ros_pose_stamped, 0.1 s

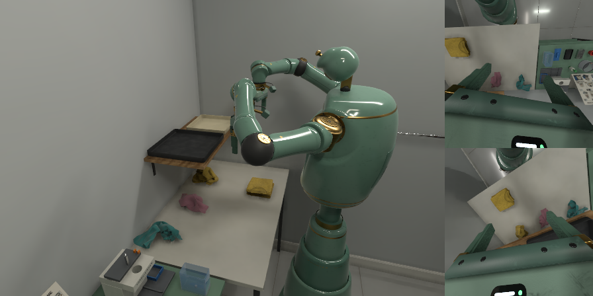R 411 -25 566, 0 0 -100, 0 100 0, 110. L 300 320 558, 0 0 -100, 0 100 0, 110. Base. Camera -182 1162 1010, 51 -74 -43, -83 -55 -3
right_pose: {position: {x: 0.4110, y: -0.0247, z: 0.5661}, orientation: {x: 0.000, y: -1.000, z: -0.001, w: 0.001}}
right_gripper: {position: 0.1100}
left_pose: {position: {x: 0.2999, y: 0.3204, z: 0.5581}, orientation: {x: -0.001, y: 1.000, z: 0.000, w: 0.000}}
left_gripper: {position: 0.1100}
base: {forward: 0.0000, left: 0.0000, turn_left: 0.000}

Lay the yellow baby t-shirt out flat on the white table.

right_pose: {position: {x: 0.4106, y: -0.0241, z: 0.5663}, orientation: {x: 0.000, y: -1.000, z: 0.000, w: 0.000}}
left_pose: {position: {x: 0.2995, y: 0.3210, z: 0.5580}, orientation: {x: -0.001, y: 1.000, z: -0.001, w: 0.001}}
base: {forward: 0.0217, left: 0.0159, turn_left: 0.100}
